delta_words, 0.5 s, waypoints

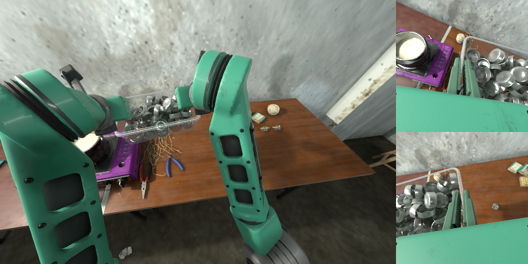R -21 252 361, -23 62 75, 96 0 29, 7. L -230 252 297, -22 62 75, 96 -1 29, 7. Base. Head -17 49. Camera 535, 0 75 66, 100 0 0

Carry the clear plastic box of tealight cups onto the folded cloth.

R left 2 down 1 tipaway 0 close 7 L right 0 tipaway 0 close 7 B497639574
